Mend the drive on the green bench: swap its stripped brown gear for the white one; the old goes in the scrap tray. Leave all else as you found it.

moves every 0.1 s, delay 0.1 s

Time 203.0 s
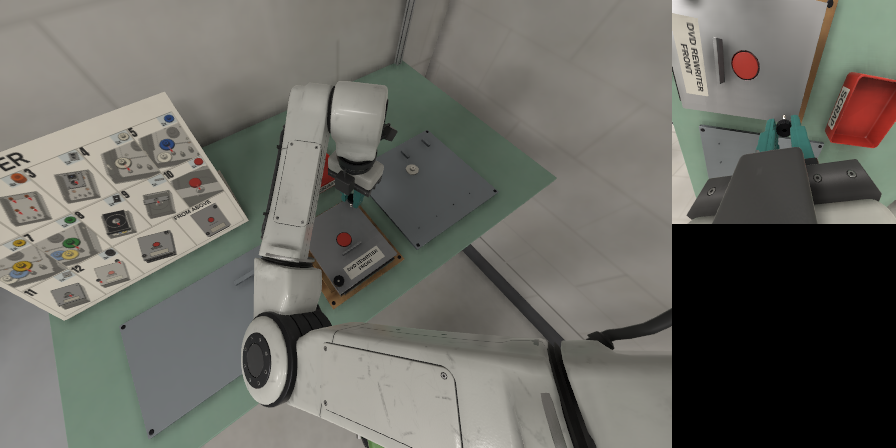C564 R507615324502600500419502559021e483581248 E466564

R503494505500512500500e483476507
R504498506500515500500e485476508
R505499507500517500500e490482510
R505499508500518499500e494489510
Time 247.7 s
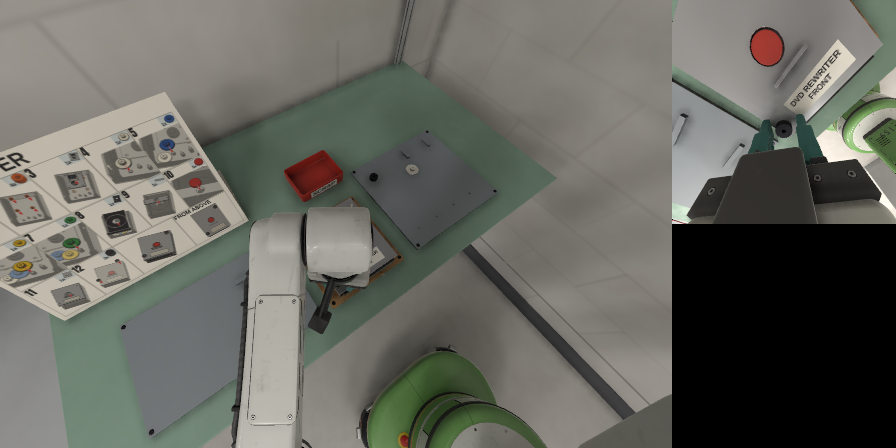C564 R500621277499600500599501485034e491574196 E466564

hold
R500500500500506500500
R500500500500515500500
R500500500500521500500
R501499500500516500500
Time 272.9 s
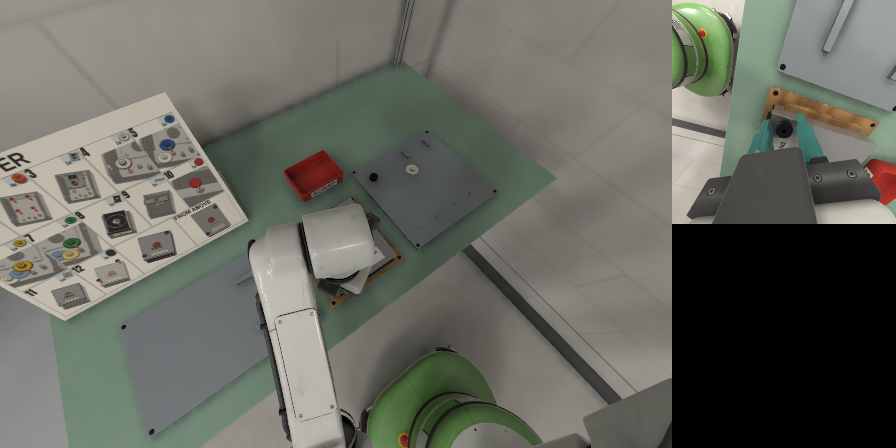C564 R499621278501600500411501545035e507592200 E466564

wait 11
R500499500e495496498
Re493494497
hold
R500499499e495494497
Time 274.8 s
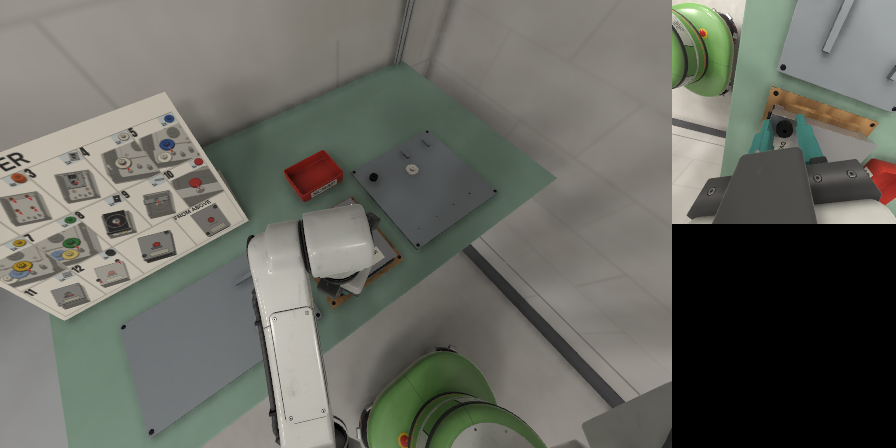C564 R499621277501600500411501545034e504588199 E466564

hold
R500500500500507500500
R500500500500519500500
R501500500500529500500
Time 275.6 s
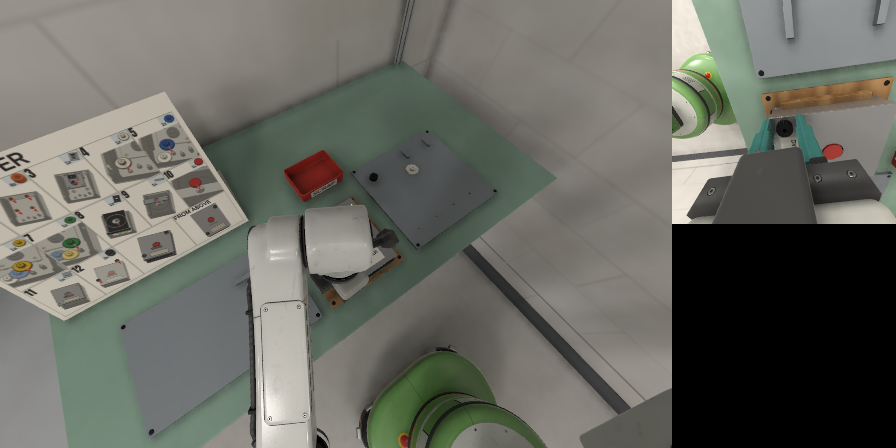C564 R499620278501600500445501584034e496581197 E466564

R500500500500532500500
R500499500500532500500
R500500500500532499500
R500500500500532499500
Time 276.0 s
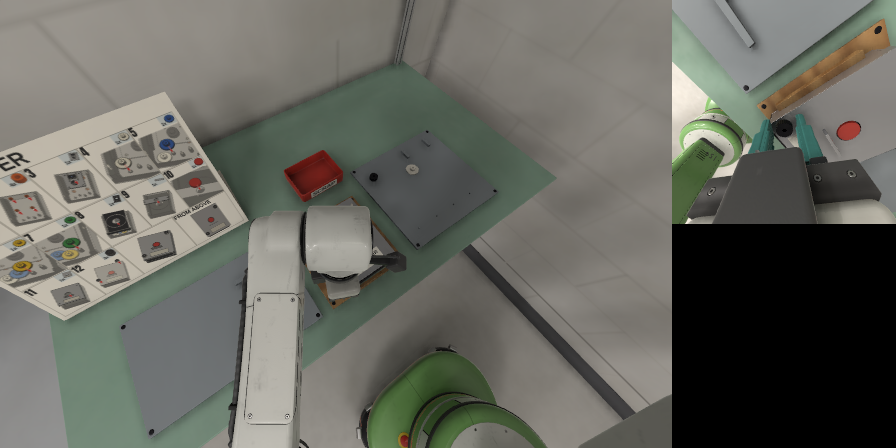C564 R499620278500600499489501599034e490573196 E466564

R500500500500532500500
R500499500500532500500
R500499500500532500500
R500500500500532500500
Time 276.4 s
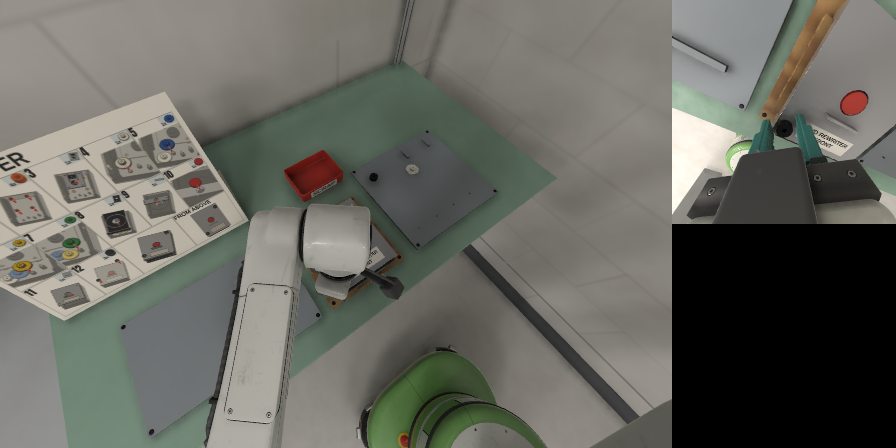C564 R499620278500600499535501594034e484566196 E466564

R500500500500532500500
R500499500500532500500
R500499500500531500500
R500500499500532500500
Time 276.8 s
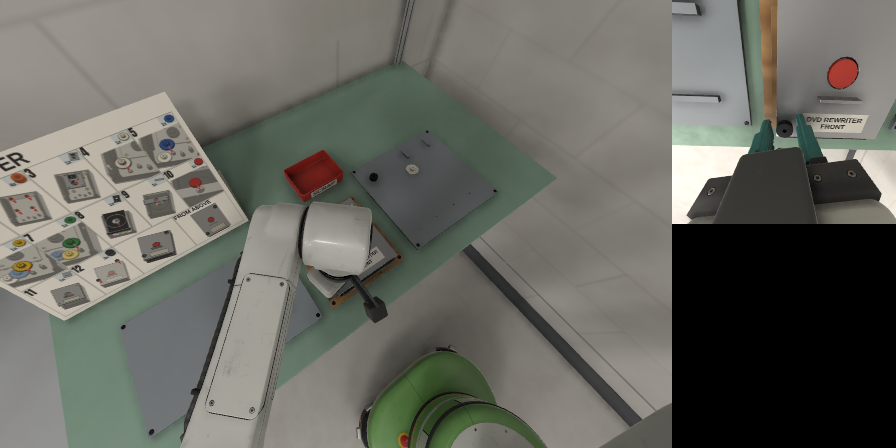C564 R499620278499600499573501568034e479558198 E466564

R500500500500532500500
R500499500500532500500
R500500500500532499500
R500500499500532499500
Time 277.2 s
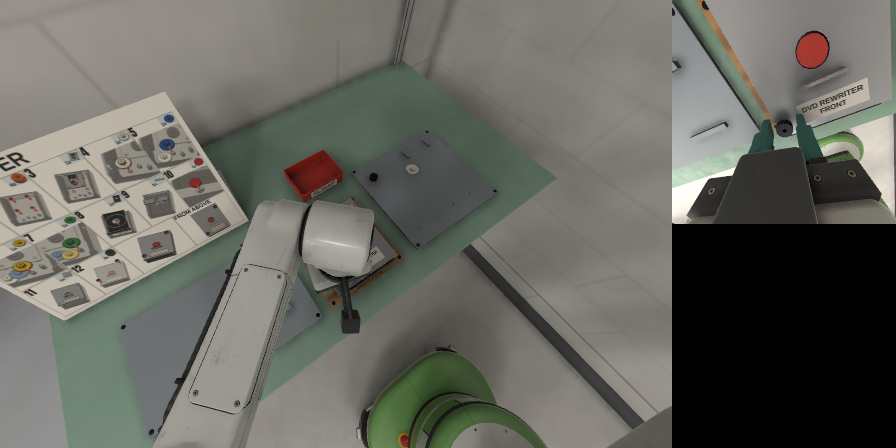C564 R499620277499600499596501528034e475551199 E466564

R500500500500532500500
R500499500500532500500
R500499500500532500500
R500500500501532500500
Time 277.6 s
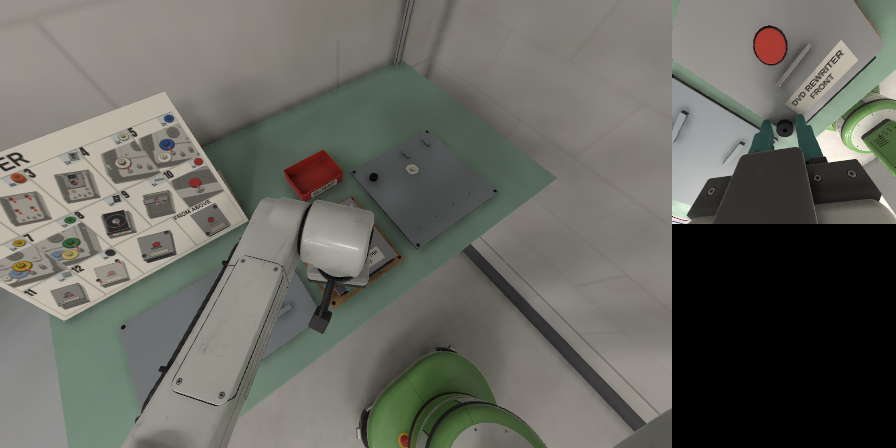C564 R499620277499600499598501482034e471544202 E466564

R500500500500500500500
hold
hold
hold
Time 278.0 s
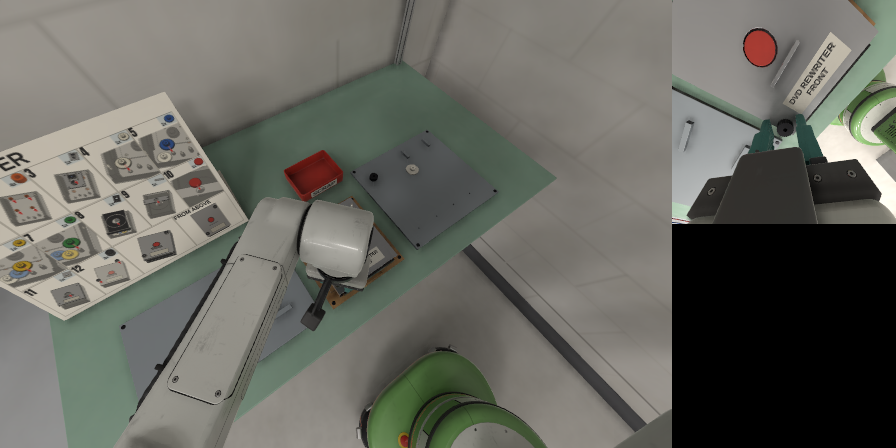C564 R499620277499600499597501476034e471542202 E466564

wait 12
Re504508497
Re511522492
Re517533488
Re520537489
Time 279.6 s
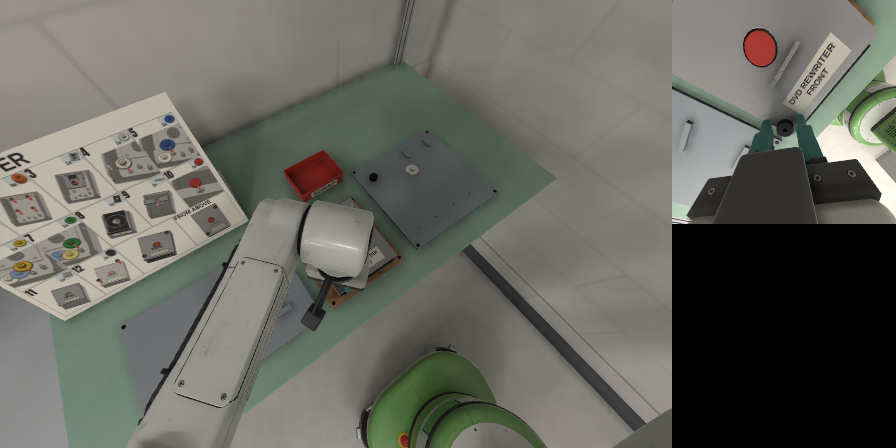C564 R499621277499600499597501476034e473546201 E466564

Re521537491
Re522537494
Re523536496
Re524535498
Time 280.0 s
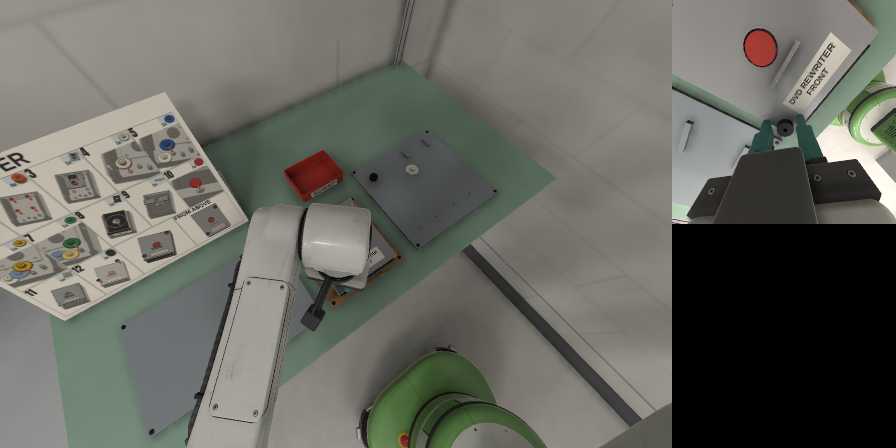C564 R499621277499600499597501476034e481561197 E466564

Re524533500
Re517523501
hold
hold
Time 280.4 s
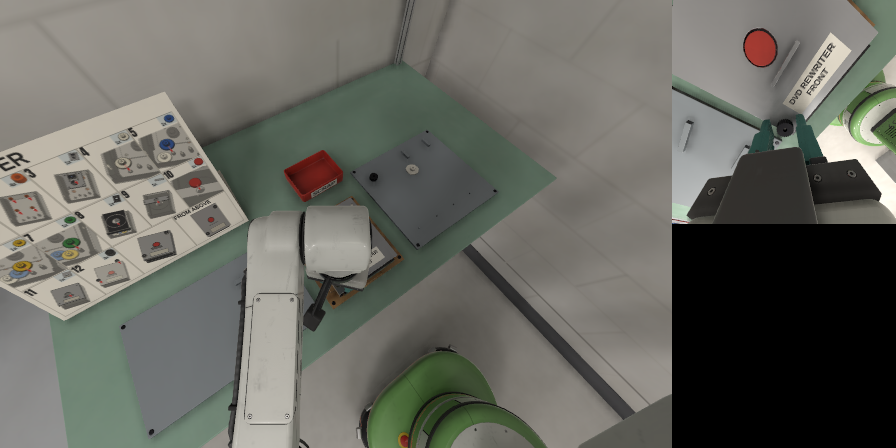C564 R499620277499600499597501476034e490574196 E466564

hold
R500500500500506500500
R501500500500515500500
R501500500500521500500
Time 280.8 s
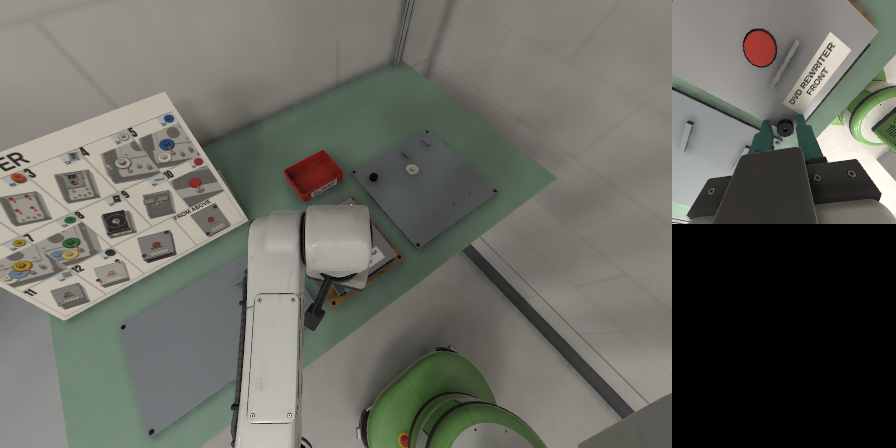C564 R499620277499600499596501473034e490574196 E466564

R500499500500516500500
R500499500500507500500
hold
R501500500
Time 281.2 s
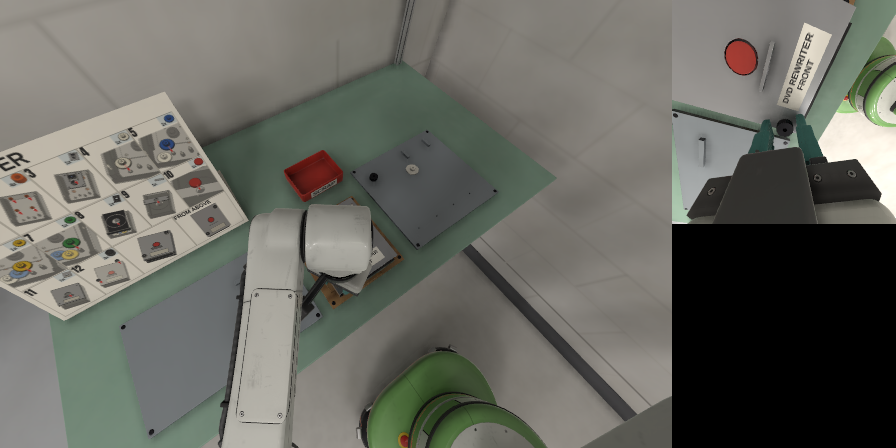C564 R499620277499600499589501454034e487570196 E466564

R501500500500500500500
hold
hold
R500500500500500500496
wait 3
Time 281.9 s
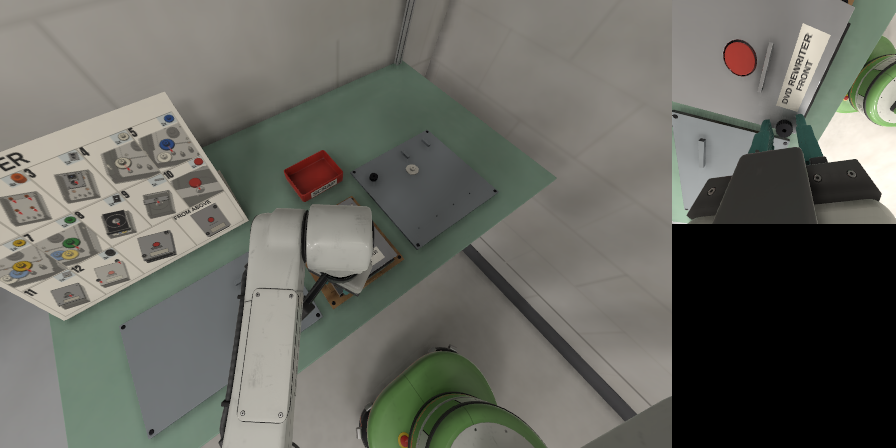C564 R499621277499600499589501454032e487570196 E466564

R500499500500500500496
hold
R500500500500500500496
hold
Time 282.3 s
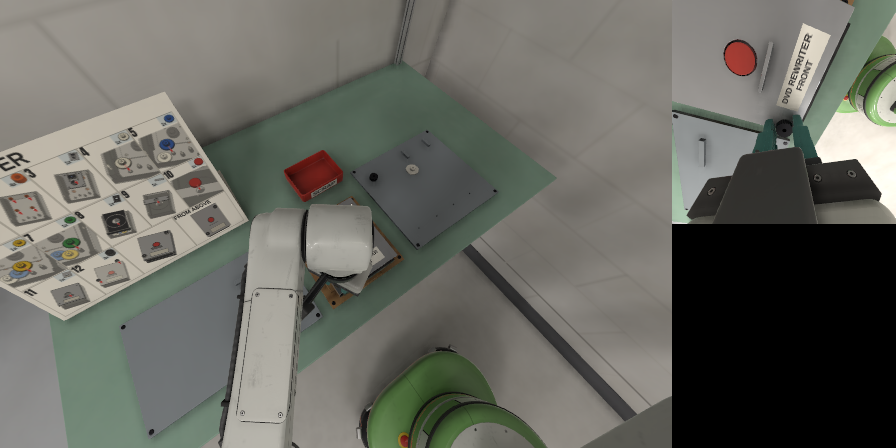C564 R499620277499600499589501454026e487570196 E466564

R500500500500500500496
hold
R500499500500500500496
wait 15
R500499500500495500500
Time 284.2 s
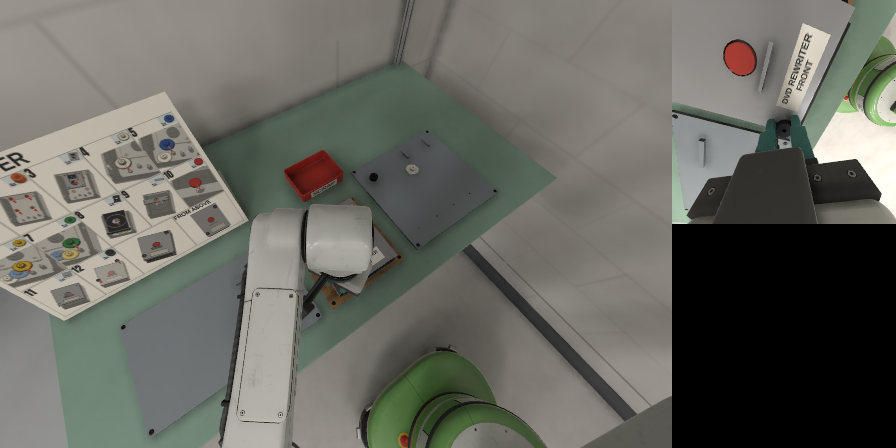C564 R499621277499600499589501453021e487570196 E466564

R500499500500480500500
R500499500500466500500
R500499500500460500500
R500499500500459500500
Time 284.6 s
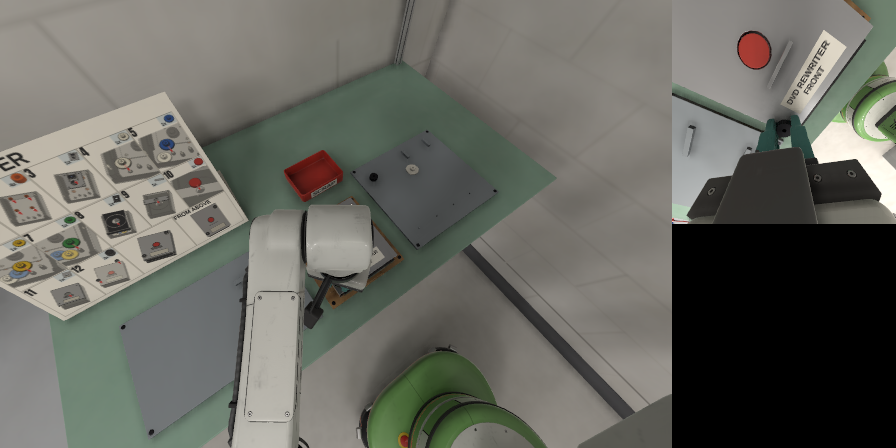C564 R499621277499600499597501478021e490574196 E466564

R500499500500459500500
R500499500500458500500
R500499500500458500500
R500499500500459500500
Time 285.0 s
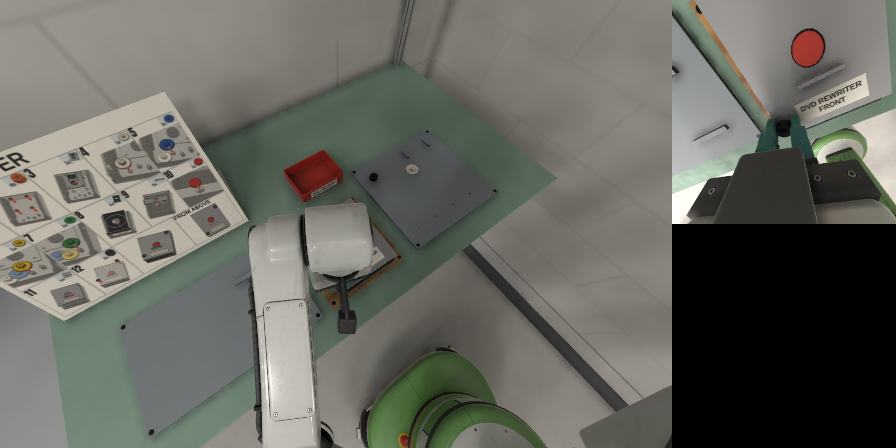C564 R499621277500600498593501536021e499584198 E466564

R500499500500459500500
R500499500500459500500
R500499500500459500500
R500499500500459500500
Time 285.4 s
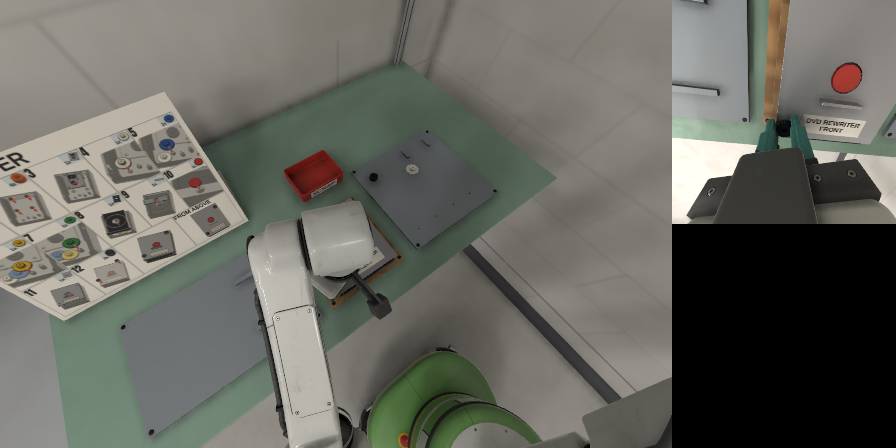C564 R499620278501600499557501582021e506591201 E466564

R500499500500458500500
R501499500500458500500
R501499500500459500500
R501499500500459500500
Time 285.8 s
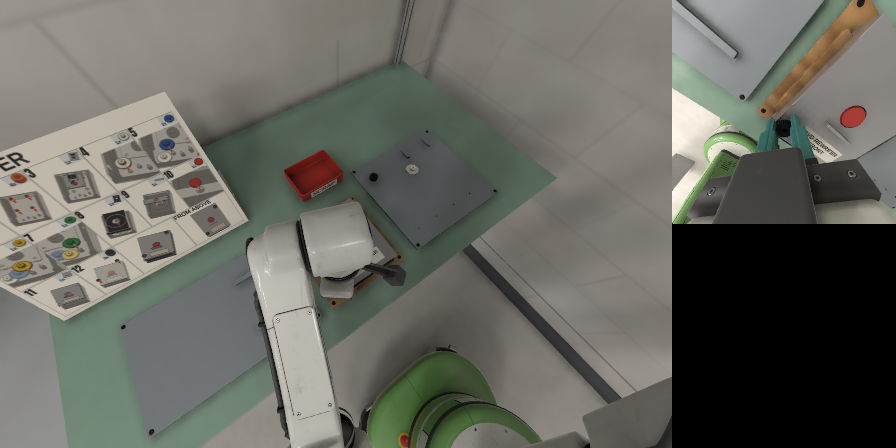C564 R499620278501600499500501600021e507592201 E466564

R500499500500459500500
R500499500500459500500
R500499500500458500500
R500499500500458500500
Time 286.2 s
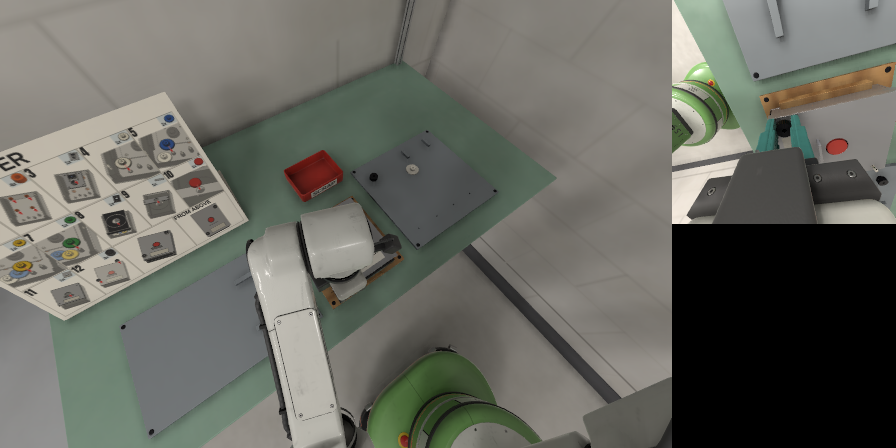C564 R499620278502600500444501583021e508592201 E466564

R500499500500464500500
R500499500500479500500
hold
R500499500500499500500
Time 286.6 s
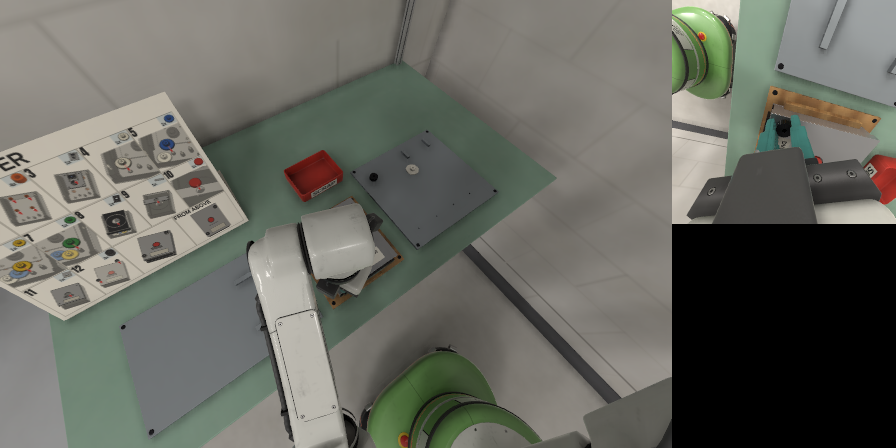C564 R499620278501600501412501548021e508592200 E466564

hold
R500500500
R500499500
Re496497499
R500498500e493494498
R500500500e499499500
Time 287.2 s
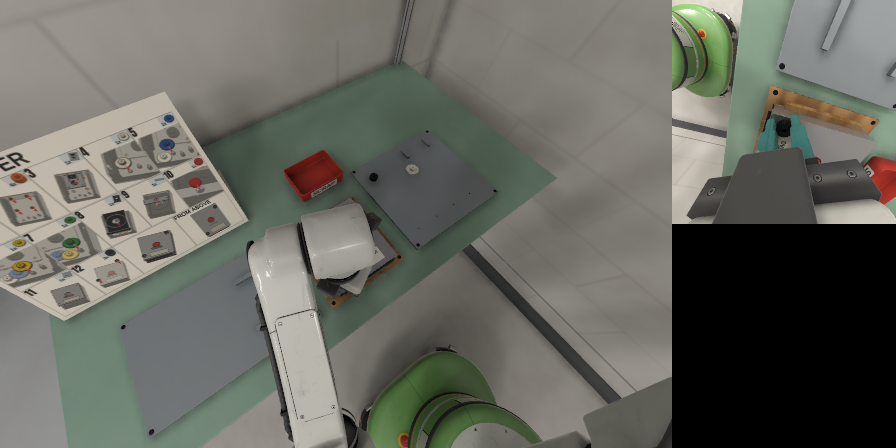C564 R499620278501600501412501547021e508592200 E466564

hold
hold
hold
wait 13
R501500500500500500514e497497499
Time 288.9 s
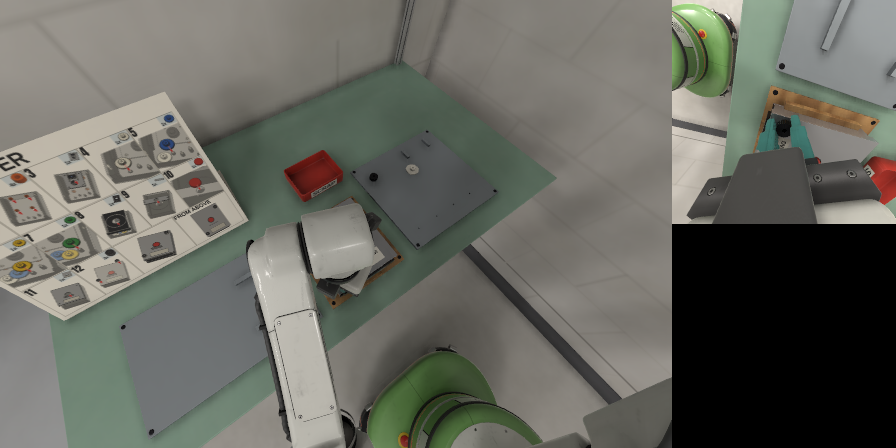C564 R499620278501600501412501547021e508592200 E466564

R501500500500500500513
hold
hold
hold
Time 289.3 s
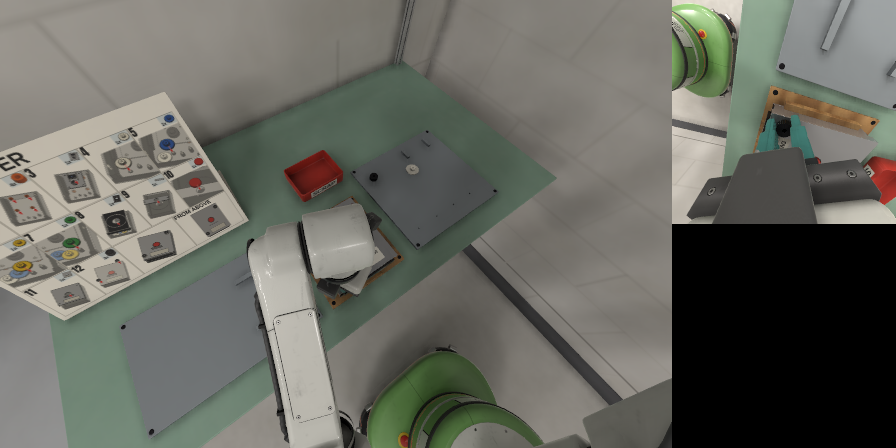C564 R499620278501600501412501547024e507591200 E466564

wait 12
R500499500500500500496
hold
hold
R500500500500500500496
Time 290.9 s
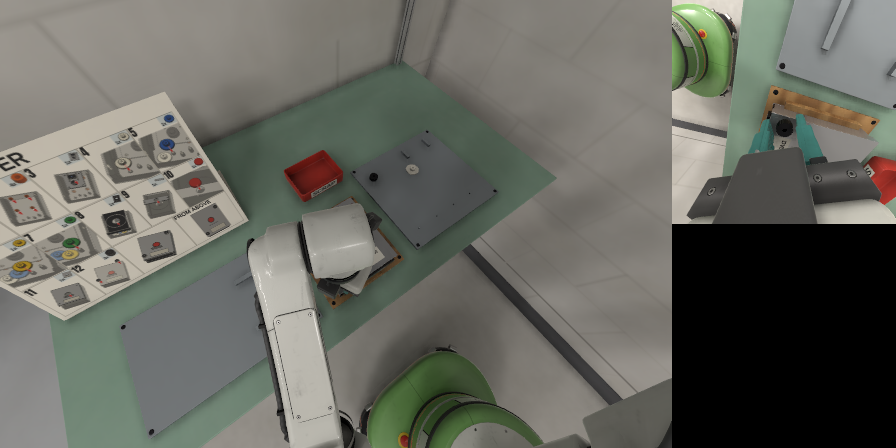C564 R499620278502600501412501547031e507591200 E466564

hold
R500500500500500500496
hold
R500500500500500500496
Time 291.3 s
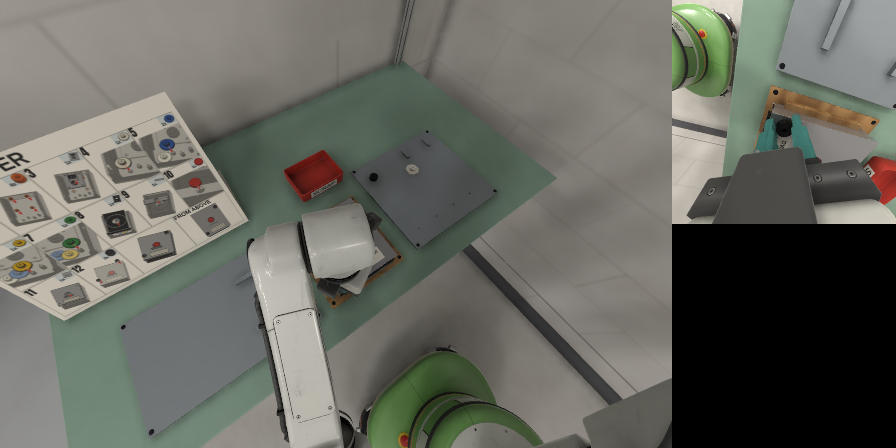C564 R499620278502600501412501547023e507591200 E466564

hold
R500500500500500500496
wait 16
R500500500500500500514
R500500500500500500512
hold
hold
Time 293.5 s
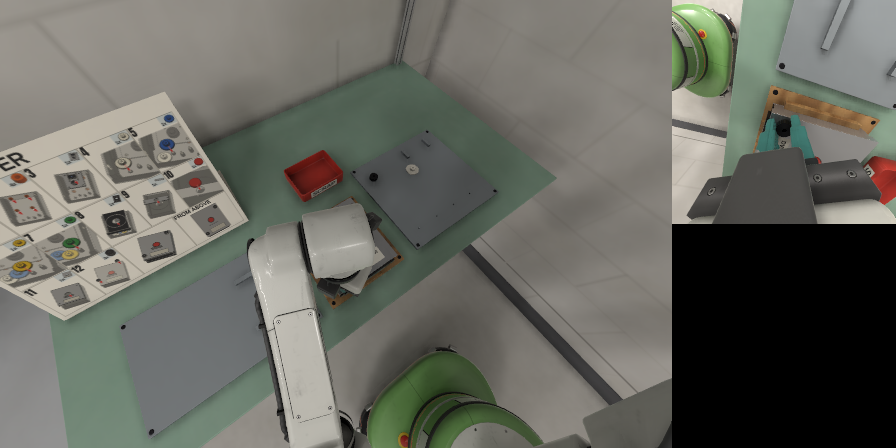C564 R499620278501600501412501547021e507591200 E466564

hold
hold
hold
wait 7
R500499500500507500500
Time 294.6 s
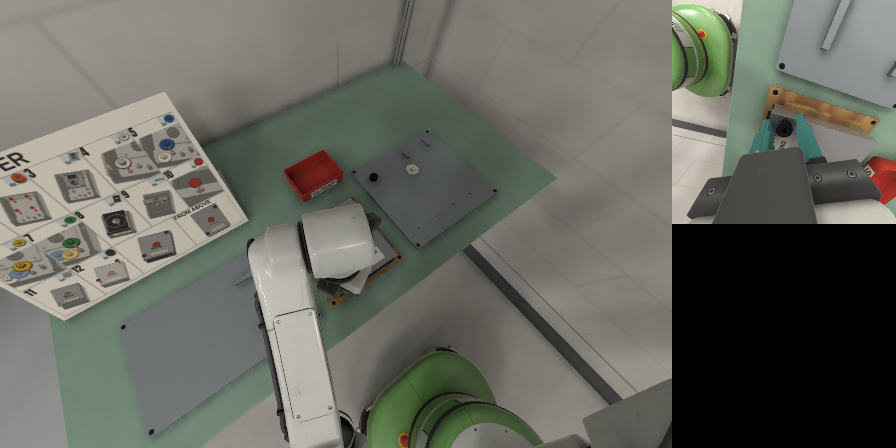C564 R499621278501600501412501547033e507591200 E466564

R500499500500519500500
R500500500500529500500
R500500500500532500500
R501500499501532500500
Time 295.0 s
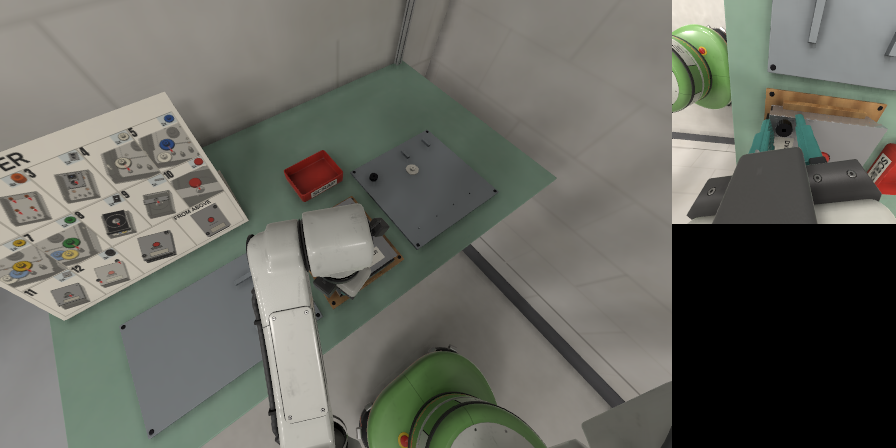C564 R499620278501600500425501566033e503587199 E466564

R501500499501532501500
R500499500500532501500
R500499500500532500500
R500500500500532500500
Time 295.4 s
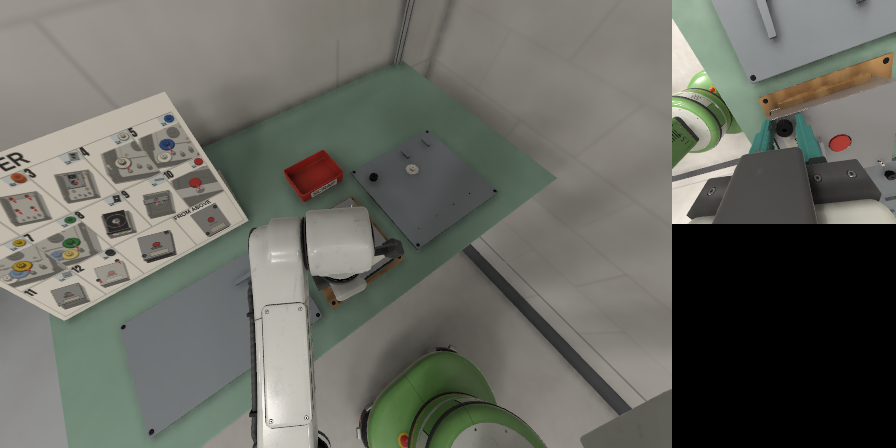C564 R499620278500600500463500593033e496580196 E466564

R500500500500532500500
R500500500500532500500
R500500500501532500500
R500499500501532500500
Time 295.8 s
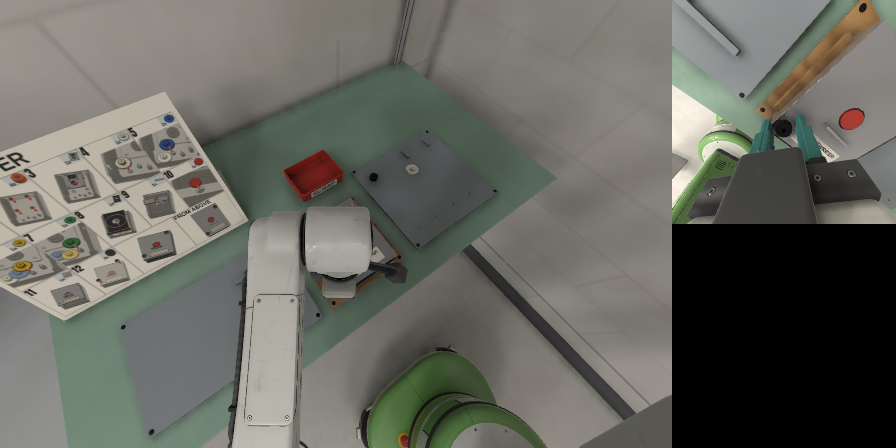C564 R499621278501600500509500600033e489572196 E466564

R500499500500532500500
R500500500500532500500
R499500500500532500500
R500500500500532500500
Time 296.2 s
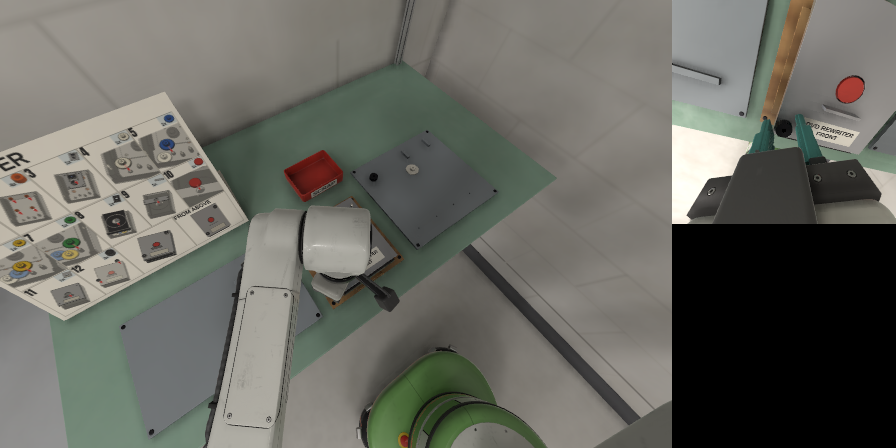C564 R499620278500600500553500585033e484564196 E466564

R500499500501531500500
R500499500501525500500
R501500500500513500500
hold
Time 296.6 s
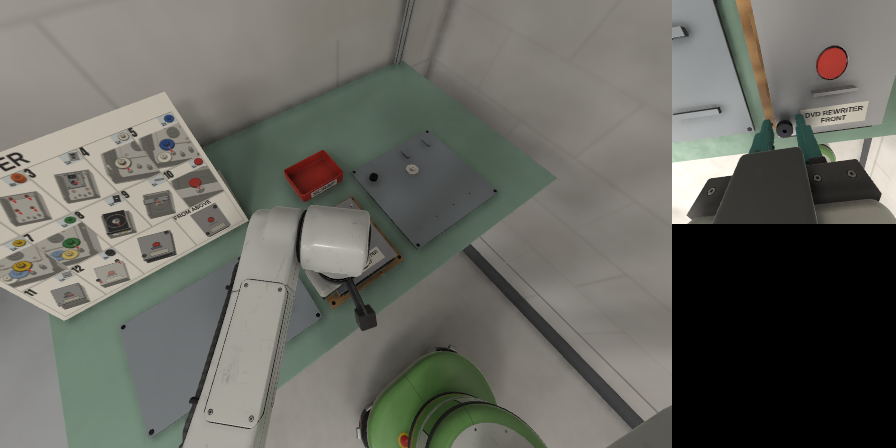C564 R499620278500600501583499556033e479557196 E466564

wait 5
R500499500500500500496
hold
hold
hold
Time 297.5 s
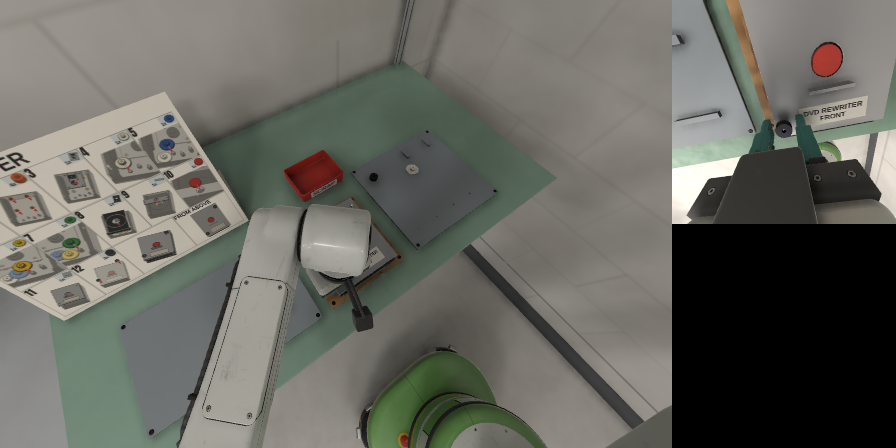C564 R500620278501600500585499553033e479557197 E466564

hold
R500500500500500500496
hold
R500500500500500500496
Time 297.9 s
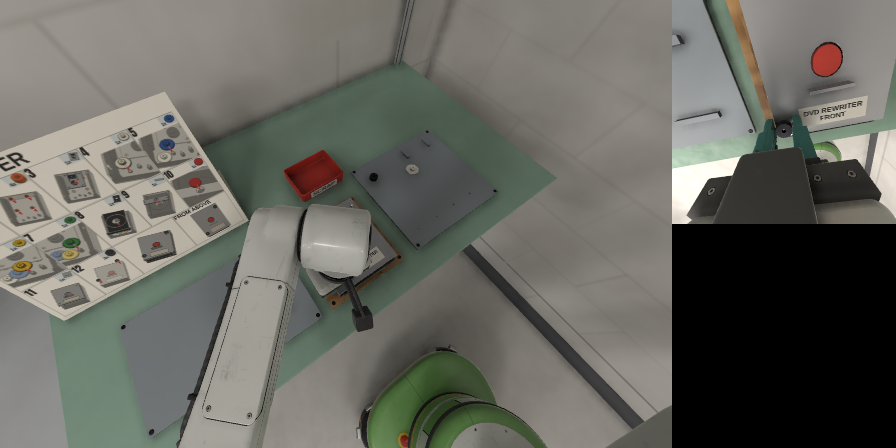C564 R500620278501600500585499553025e479557197 E466564

hold
R501500500500500500496
hold
hold
hold
R500500500
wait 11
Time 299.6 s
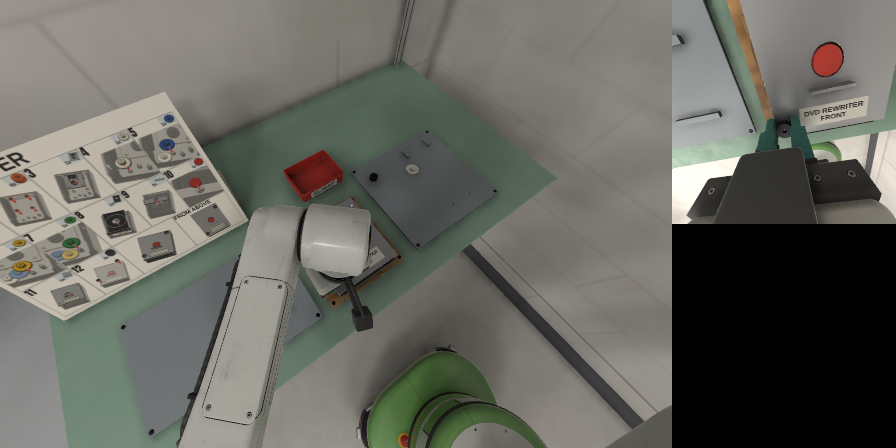C564 R499620278500600500585500553021e479557197 E466564

hold
R500500500500496500500
R500500500500490500500
R500500500500486500500
R500500500500484500500
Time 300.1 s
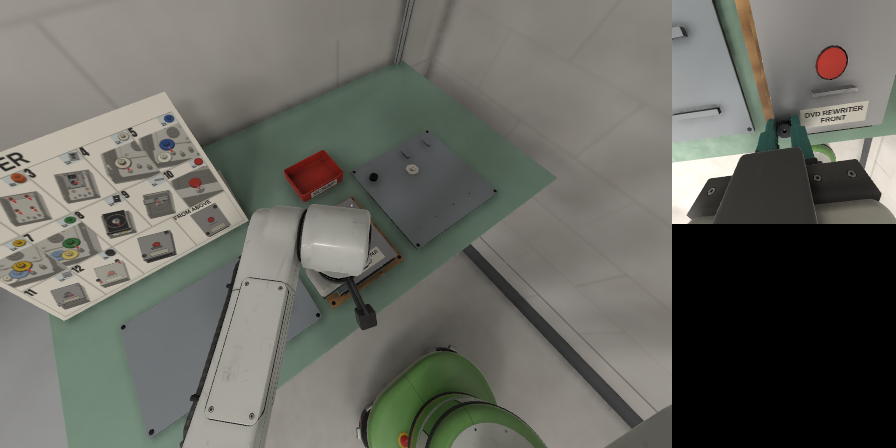C564 R499620278500600500580500560021e479558197 E466564

R500500500500484500500
R500500500500484500500
R500500500500484500500
R500500500500484500500
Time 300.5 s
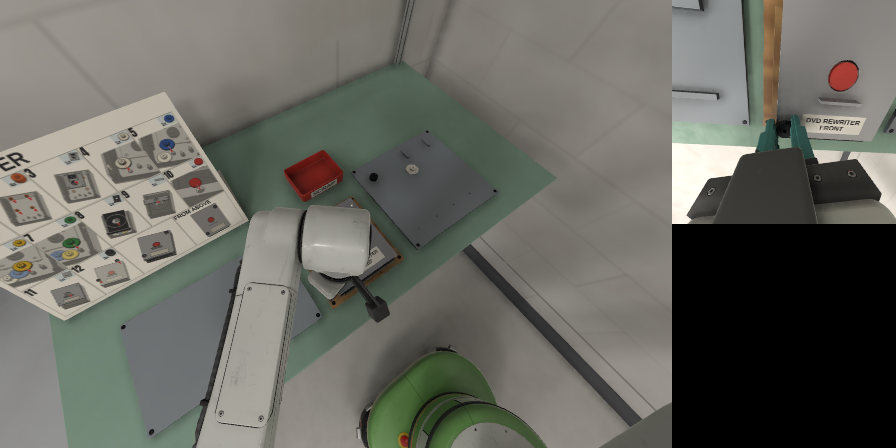C564 R499620278500600500564500577021e482562196 E466564

R500500500500484500500
R500500500500484500500
R500500500500484500500
R501500500500484499500
